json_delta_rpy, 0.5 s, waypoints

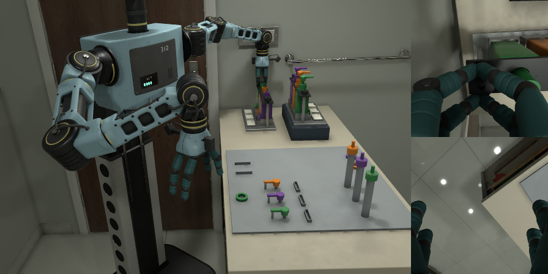R 470 -230 248, 0 0 -100, 0 100 0, 112, tips 19 -66 131, 19 66 131, -19 66 131, -19 -66 131. L 39 778 158, -1 0 -100, 57 -82 0, 0, tips 20 2 129, 19 -7 130, -19 -3 128, -19 4 128. Base. Camera 983 -803 720, -58 69 -43, 78 63 -4

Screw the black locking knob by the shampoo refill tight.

{"right": {"position": {"x": 0.5, "y": -0.2, "z": -0.2}, "rotation": {"roll": 0.1, "pitch": 0.0, "yaw": 0.0}}, "left": {"position": {"x": 0.6, "y": -1.1, "z": 0.1}, "rotation": {"roll": -0.1, "pitch": -0.3, "yaw": -6.4}, "thumb": {"thumb_x": -1.4, "thumb_y": -19.4, "thumb_z": -12.5}, "index": {"index_x": 0.0, "index_y": 32.6, "index_z": -23.1}, "middle": {"middle_x": 0.0, "middle_y": 27.6, "middle_z": -20.6}, "ring": {"ring_x": 0.0, "ring_y": -26.9, "ring_z": -19.4}}, "base": {"forward": 0.0, "left": -0.1, "turn_left": 0.0}}
